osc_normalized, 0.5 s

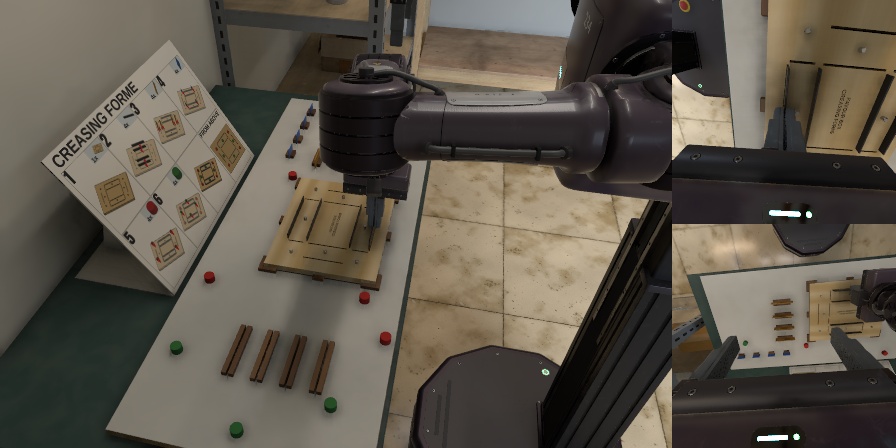R 393 -209 338, 0 0 -100, 0 100 0, 110. L 392 -2 58, 0 0 -100, 100 0 0, 1. Base. Camera 295 738 733, 16 -72 -68, -98 -22 0

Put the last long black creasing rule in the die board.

[0.000, 0.000, 0.000, 0.000, 0.000, 0.000, -1.00, -0.013, 0.002, -0.008, 0.000, 0.000, 0.000, 1.00, 0.000, 0.000, 0.000]
